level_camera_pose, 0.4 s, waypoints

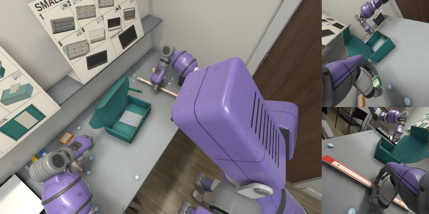R -9 757 647, -3 100 2, -58 0 -82, 5, tips 18 32 107, 20 60 108, 6 45 63, -10 43 56. L -313 692 233, -22 97 10, -40 0 -92, 40, tips 15 -20 124, 21 -74 125, 4 -75 125, -12 -75 122. Base. Camera 1620, 0 83 56, 100 0 0
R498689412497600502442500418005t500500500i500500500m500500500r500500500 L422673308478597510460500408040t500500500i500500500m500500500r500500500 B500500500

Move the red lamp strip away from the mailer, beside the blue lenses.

R498693412497600502442500418000t501515491i501487492 L422673308478597510460500408039m500501500
